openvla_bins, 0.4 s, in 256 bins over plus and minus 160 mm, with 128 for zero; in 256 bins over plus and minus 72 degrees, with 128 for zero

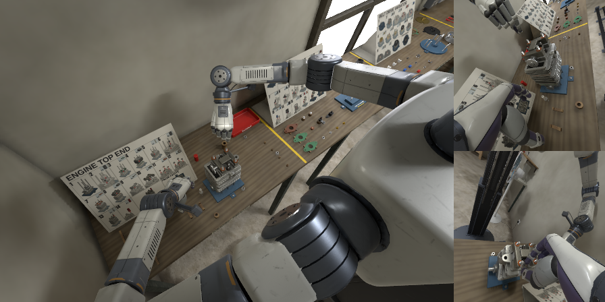R 0 -50 845, 0 61 79, 2 79 -61, 3, tips 16 31 124, 16 54 124, 6 45 62, -10 43 56, -22 42 51. L -149 171 817, 0 54 84, -22 82 -53, 81, tips 15 2 124, 24 -95 125, 6 -95 125, -10 -40 66, -21 -39 59. Base. Camera 950, 0 -54 -84

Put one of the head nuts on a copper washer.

127 142 126 126 120 115 0 128 128 128 128 128 128 128 128 128 128 128 128 128 128 128 128 128 128 128 128 128 217 128 128 128 128 128 128 128 128 128 128 128 128 128 128 128 128 128 128
